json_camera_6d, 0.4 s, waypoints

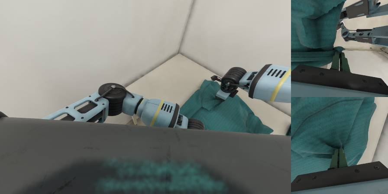R 479 8 607, 38 46 80, 68 -73 9, 2. L 91 246 483, -35 60 72, -70 35 -63, 5. Base. Camera 1371, 0 -53 -85
{"right": {"position": [0.479, 0.008, 0.607], "rotation": [-0.623, -0.509, 0.595, 0.682, -0.725, 0.094], "gripper": 0.002}, "left": {"position": [0.091, 0.246, 0.483], "rotation": [0.628, 0.718, -0.301, -0.698, 0.347, -0.627], "gripper": 0.005}, "base": [0.000, 0.000, 0.000]}

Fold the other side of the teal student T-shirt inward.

{"right": {"position": [0.485, 0.019, 0.616], "rotation": [-0.621, -0.491, 0.611, 0.692, -0.709, 0.133], "gripper": 0.000}, "left": {"position": [0.100, 0.257, 0.484], "rotation": [0.629, 0.717, -0.300, -0.697, 0.350, -0.625], "gripper": 0.007}, "base": [0.000, 0.000, 0.000]}
